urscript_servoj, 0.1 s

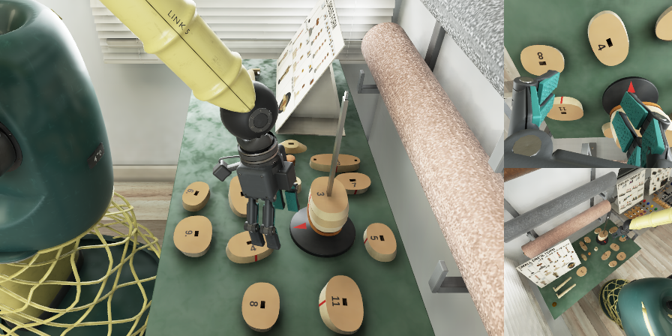R joints 161 0 17 126 -26 -27 50, 613 -107 126, 23 -4 -97, 21 98 0, 85. Torso joints 405. Base. Camera 678 -607 698, -16 73 -66, 98 22 1
servoj([2.8185, 0.0078, 0.2885, 2.1991, -0.4598, -0.4639, 0.8653])
rq_move(62)
set_torso([0.405])
set_base([0.000, 0.000, 0.0000])

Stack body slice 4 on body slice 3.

servoj([2.8407, -0.0201, 0.2805, 2.2625, -0.5307, -0.3234, 0.8249])
